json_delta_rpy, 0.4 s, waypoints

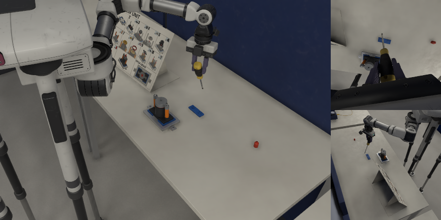R 662 96 240, -7 -6 -100, 68 -73 -1, 33. Base. Camera 178 -897 988, 24 71 -66, 95 -33 0

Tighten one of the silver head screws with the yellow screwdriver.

{"arm": {"position": {"x": -1.3, "y": 1.3, "z": 1.3}, "rotation": {"roll": -0.2, "pitch": -0.2, "yaw": 0.0}, "grip": 0.00}, "base": {"forward": -43.9, "left": 55.1, "turn_left": 0.0}}
